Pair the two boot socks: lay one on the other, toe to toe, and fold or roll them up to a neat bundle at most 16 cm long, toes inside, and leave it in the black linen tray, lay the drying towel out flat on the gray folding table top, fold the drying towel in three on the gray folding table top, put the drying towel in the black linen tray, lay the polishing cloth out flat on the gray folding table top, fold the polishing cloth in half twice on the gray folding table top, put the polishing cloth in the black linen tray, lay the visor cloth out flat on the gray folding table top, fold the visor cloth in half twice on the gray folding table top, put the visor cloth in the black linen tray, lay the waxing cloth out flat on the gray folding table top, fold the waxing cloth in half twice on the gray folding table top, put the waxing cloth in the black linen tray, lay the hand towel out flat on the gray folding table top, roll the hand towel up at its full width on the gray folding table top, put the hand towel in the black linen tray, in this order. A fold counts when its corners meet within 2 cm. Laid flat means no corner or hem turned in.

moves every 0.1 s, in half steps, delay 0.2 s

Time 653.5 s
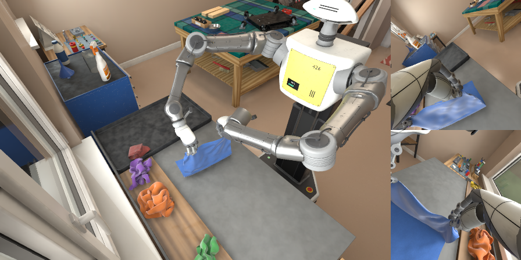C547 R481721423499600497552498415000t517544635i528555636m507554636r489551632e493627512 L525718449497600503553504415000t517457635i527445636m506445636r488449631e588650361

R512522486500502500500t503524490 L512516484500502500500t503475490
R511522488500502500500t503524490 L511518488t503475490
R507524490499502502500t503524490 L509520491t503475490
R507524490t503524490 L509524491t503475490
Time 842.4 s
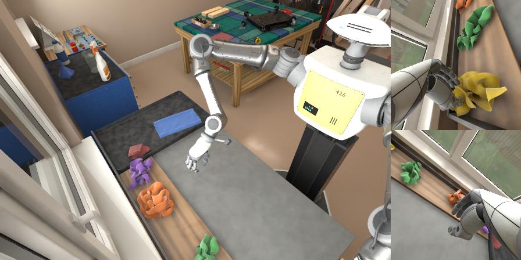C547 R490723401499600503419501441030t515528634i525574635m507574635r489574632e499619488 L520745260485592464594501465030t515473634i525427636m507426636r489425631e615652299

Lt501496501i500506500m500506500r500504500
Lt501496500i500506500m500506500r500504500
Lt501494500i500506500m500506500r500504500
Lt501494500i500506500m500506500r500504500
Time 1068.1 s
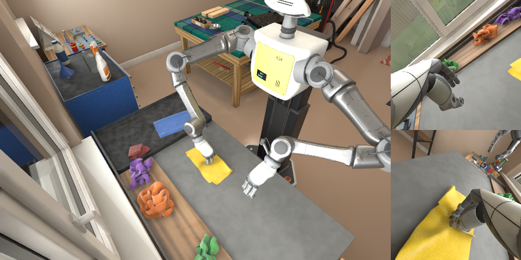C547 R500764439498600499560501420000t517542635i524555636m506553636r489551632e465650516 L545720371499600498580502559036t514476634i525423635m507423635r489423632e652661362

R500502503t501514495i500495498m500501499r500509501
R502504504t497490499i503519502m501516500r500522502
R502504504t495471499i501531500m500537501r500537500
Rt495466499i501535499m500531500r500530499
Rt496476499i499531497m499521499r500517498
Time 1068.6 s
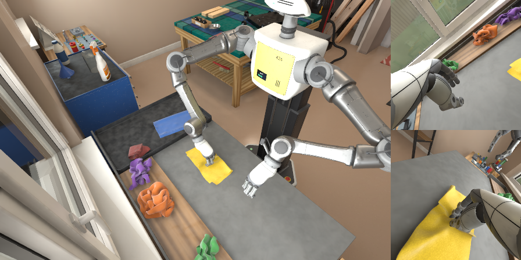C547 R500764440498600499560501420004t517540634i525559636m507562636r489566633e465651516 L545720371499600498580502559036t514476634i525423635m507423635r489423632e652661362

Rt498490499i498521496m500516498r500507499
Rt499493500i498514497m500514499
Rt499493500i500500501m500512500
Rt499493500i501493503
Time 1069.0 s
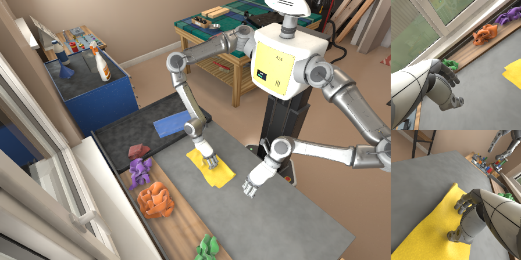C547 R500765439498600499560500420063t513514634i524597633m506591634r489590632e465651516 L545721371499600498580502559036t514476634i525423635m507423635r489423632e652661362

Ri501491503m500502501
Rt500499500i501496501m500504500
Rt501508500i500495500m500498501r500498500
Rt501519499i500491500m500494501
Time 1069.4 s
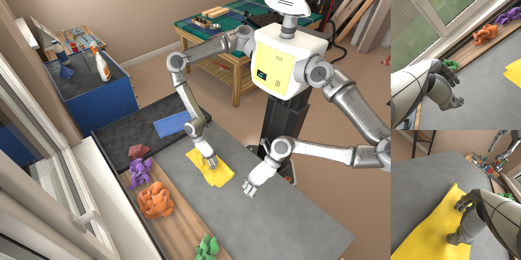C547 R500765439498600499560500420070t512509634i524594635m506598635r489591632e465651516 L545720371499600498580502560036t514476634i525423635m507423635r489423632e652661362

Rt502528496i499485499m500490500
Rt502524496i499486499m500490500r500498500
Rt500511498i500491499m500491500r500495500
Rt499500501m500493500r500492500
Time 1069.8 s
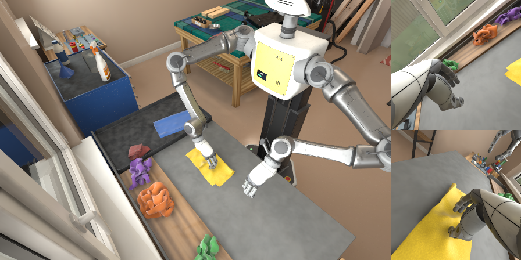C547 R500765439498600499560500420040t516531632i524583635m506592635r489590632e465651516 L545720371499600498580502559036t514476634i525423635m507423635r489423632e652661362

Rt498495502r500490500
Rt498494502r500492500
Rm500497500r500495500
R501496506t499496501i500501501r500497500
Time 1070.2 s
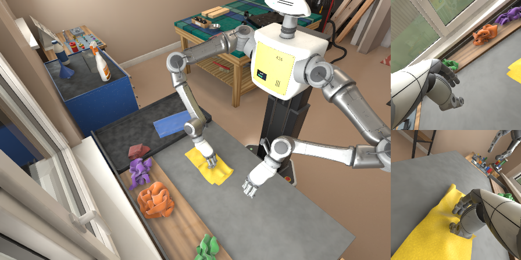C547 R500765439498600499560500420030t516534632i524577634m506584635r489580632e465651516 L545720371499600498580502559036t514476634i525423635m507423635r489423632e652661362

R501488506t499497501m500499501
R500478503m500500501
R502470501t498491500i500503500m500499500r500505500
R503472502t498488500i500507500m500502500r500509500
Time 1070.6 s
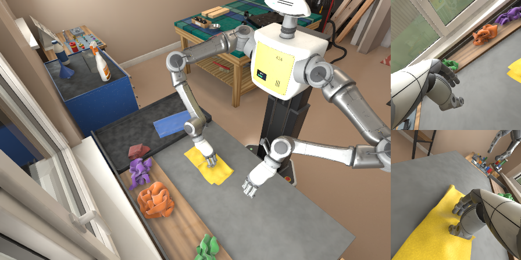C547 R500763440498600499560501420034t515529634i524578635m506582635r489576632e464650517 L545721371499600498580502559036t514476634i525423635m507423635r489423632e652661362

R502476501t498486500i500510500m500506500r500512500
R502484501t498488500i500510500m500509500r500511500
hold
R500498503
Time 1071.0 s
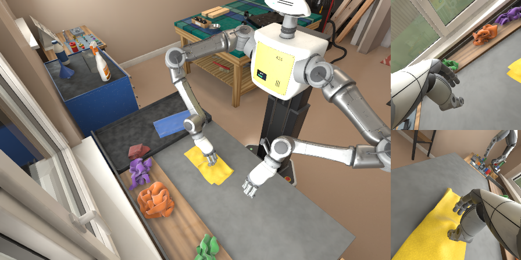C547 R500758439498600499560501420053t513517634i524586635m506586635r489586632e464646517 L545720371499600498580502559036t514476634i525423635m507423635r489423632e652661362

hold
Rt501504500i500498500m500499500r500499500 L500498503500502500500
Rt501507500i500495500m500495500r500495500 L497500508501506498500
Rt502510500i500492500m500492500r500492500 L492502511500512497500
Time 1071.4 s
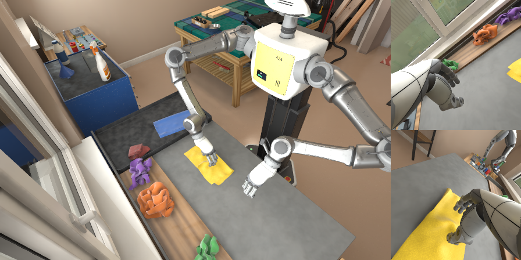C547 R500758439498600499560501420063t512511634i524591635m506591635r489591632e464645516 L545720371499600498580502559036t514476634i525423635m507423635r489423632e652661362

R499498504t502510500i500490500m500489500r500490500 L484506516500522497500
R498498506t500499500i500498500m500497500r500494500 L478508521500530497500
R495498507t500507499i500495500m500498500r500495500 L475510526500532497500
R494498508t500498500i500499500m500499500r500498500 L475512529500532497500
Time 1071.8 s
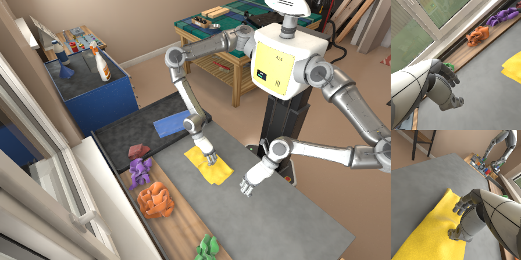C547 R500758440498600499560501420043t514522634i524581635m506581635r489582632e464644516 L543722373501600498587500549036t514476634i525423635m507423635r489423632e651661362

R492498509500502500500t500503500i500495500m500495500r500497500 L476516527501532498500
R492500509t500502501 L476518527502532497500
R492500509t501514498i500492499m500497499 L476518527501534496500
R490498510t500499500i501500500m500499500 L476518527500534497500
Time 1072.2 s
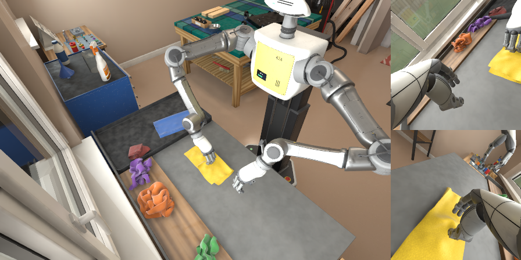C547 R498757441498600499559501420040t514522634i524578635m506579635r489579632e463644517 L537725379503600498596498527036t514476634i525423635m507423635r489423632e646662361

R490496510t500501500i500499500 L475520529500532497500
R490496510t499495501i500503501 L474522531500532497500
R490498510 L472520529501532498500
R490500510i500501500 L473522528502532497500
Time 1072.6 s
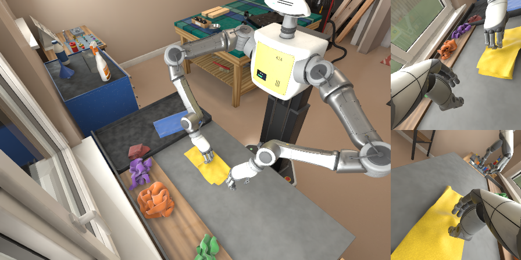C547 R496757442498600499559501419034t515526634i525575635m506577635r489578632e463642518 L532730384505600497600495503036t514476634i525423635m507423635r489423632e639664360

R490500510 L475524529501532496500
R489500512 L474524531500532497500
R488500511 L473526528500532497500e447500499
R488498511 L473528528500532497500
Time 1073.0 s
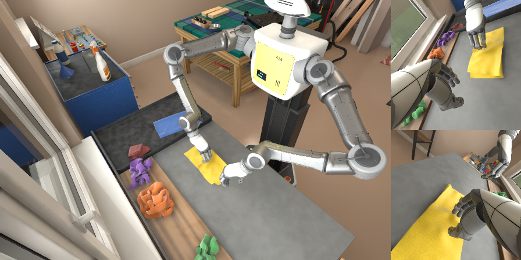C547 R494757444498600499559501420035t514525634i525577635m506577635r489578632e463641518 L526736390507600496597492479036t514476634i525423635m507423635r489423632e630665359

R488498511 L474528531500532497500
R488500511 L474528531501532496500
R488502511 L473528528500532497500
R485502511 L475530529498532499500
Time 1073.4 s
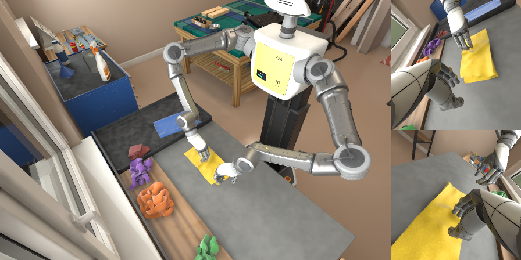C547 R491758445498600499559501420035t514525634i525577635m506577635r489578632e463639519 L520742395508599494589490457036t514476634i524423635m507423635r489423632e619665360

R484506513 L474532531497532498500
R483510515 L474536533498532496500
R481512513 L474538533498532496500
R481512513 L475538532497532498500
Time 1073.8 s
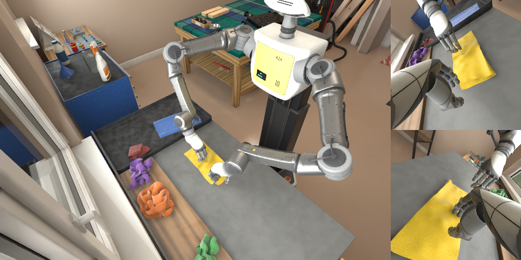C547 R487759448498600499559501420035t514525634i525577635m506577635r489578632e463638519 L515749401509599491576487437036t514476634i525423635m507423635r489423632e607667361

R484512513 L479532527497526498500
R488508511 L486522520498518499500
R494504508 L495512511500510500500
R500500503
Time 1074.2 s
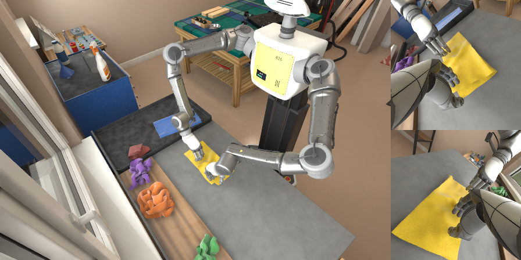C547 R483762450498600499559500420035t514525634i525577635m506577635r489578632e463639518 L509757406509599487561485422036t514476634i525423635m507423635r489423632e595670366

hold
hold
hold
hold
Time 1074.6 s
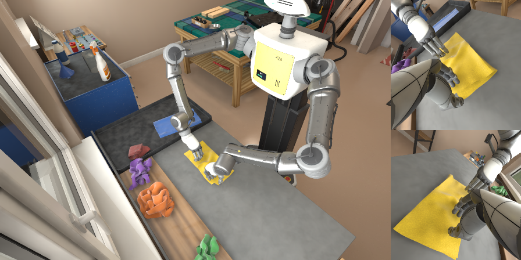C547 R482762450498600499559501420035t514525634i525577635m506577635r489578632e463639518 L509758407508599487559485420036t514476634i525423635m507423635r489423632e593671367

hold
R504498501
L503498500
hold
L502498501
hold
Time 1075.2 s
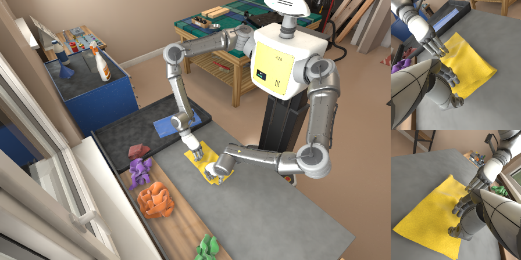C547 R482762450498600499559501420035t514525634i525577635m506577635r489578632e463639518 L509758407508599487559485421036t514476634i525423635m507423635r489423632e593671367

R502502501 L500502503
R502508501 L502508501
R503510502 L502510501
L502506501
hold
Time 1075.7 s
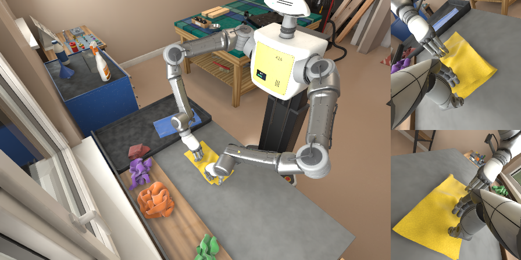C547 R482763450498600499559501420035t514525634i525577635m506577635r489578632e463640518 L509760407508599487559485421036t514476634i525423635m507423635r489423632e593672367

hold
L502498501
R500500503 L502500501
R500502503
R502502501 L502502501
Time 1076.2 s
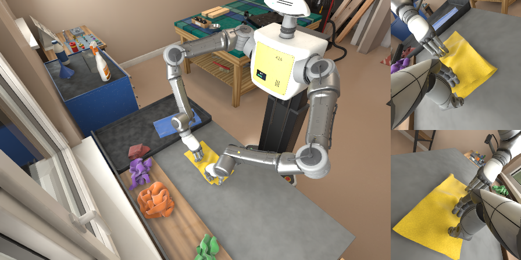C547 R482764450498600499559501420035t514525634i525577635m506577635r489578632e463641518 L509760407508599487559485421036t514476634i525423635m507423635r489423632e593673367

R503502502 L502502501
R503502502 L502502501
R502502501
R502502501 Li501500501
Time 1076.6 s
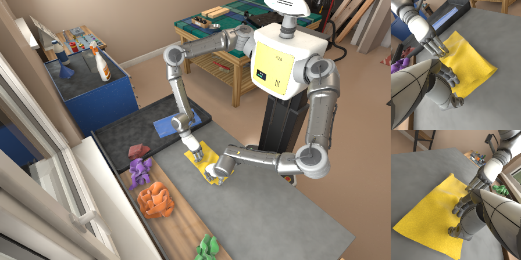C547 R482764450498600499559501419035t514525634i525576635m506577635r489578632e463641518 L509761407508599487559485421036t514476634i524424635m507424635r489423632e593673367

Rm501500500 Lm499499500
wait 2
Rt500499500m500500501 L504504501i500499500
L507502500i500498500m501500500
L511502498498498499500
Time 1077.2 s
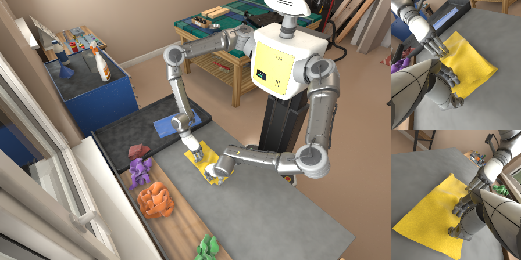C547 R482764450498600499559501419035t514525634i525576635m507577635r489578632e463641518 L509760407508599488559485421036t514476634i525424636m506423635r489423632e593673367

L514502498498496499500
L514502498498496499500
L516502499498496499500
L516502499498496499500
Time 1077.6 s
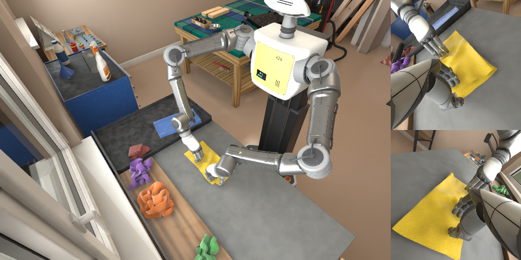C547 R482764450498600499559500420035t514524634i525576635m507576635r489578632e463641518 L511760406508599487560485422036t514476634i525423635m507423635r489423632e594673367

R500500503 L516502499500496500500
Rm500501500 L516502499500494500500
L517502497498494499500
R502502501 L517502497498496499500i500501500
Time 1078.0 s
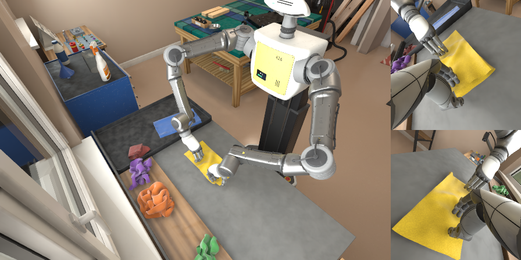C547 R482764450498600499559500420036t514524634i525576635m507576636r489578632e463641518 L513760406509599488563485424037t514476634i525422635m507423635r489423632e597673366

Rt500501500 L516502499498496499500
Rm499501501 L516502499498496499500
L516502499498496499500i500501500
L516502499500496500500
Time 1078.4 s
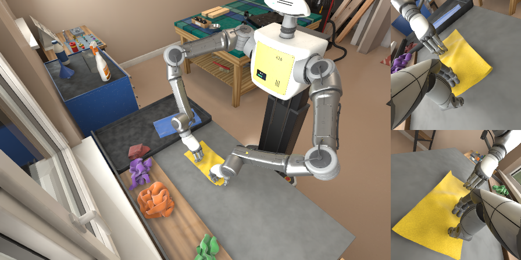C547 R482764450498600499559500420036t514524634i525576635m507577635r489578632e463641518 L516760406509599488566485426036t514476634i525423635m507423635r489423632e600673365

L513502499500496500500
Li500501500
L504502501
hold
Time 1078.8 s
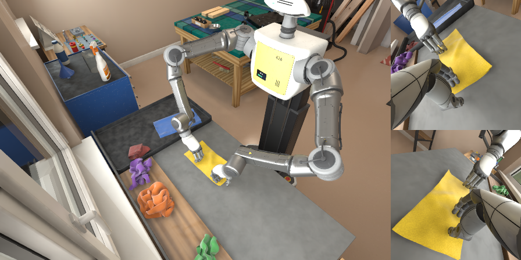C547 R482764450498600499559500420035t514525634i525576635m506577635r489578632e463641518 L518760405509599488568485428036t514476634i525423635m507423635r489423632e603673364

Rm501500500
hold
R502494504t499497500i500503500m501504500r500503500 L504496501i500502501
R502480504t499496500 L503480500
R506468502i500503500m500503500 L498464503
R516466501500498500500t500499500i500501500 L491452509503502502500i500500499
R535470502500496500500m499499500 L483454517508504506500i500499499
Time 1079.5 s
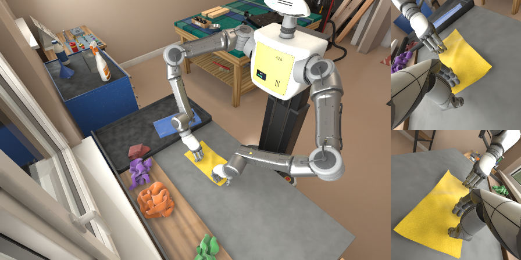C547 R482763450498600499559501420040t514523634i525579635m507580635r489580632e463640518 L518759405510599488568485428036t514476634i525424636m507423635r489423632e604672364

R559478502500496500500 L466458528509506509500
R577484502500494500500 L455464540509506508500
R579488502500494500500 L451472546509504508500
R575494501 L452480547509504508500
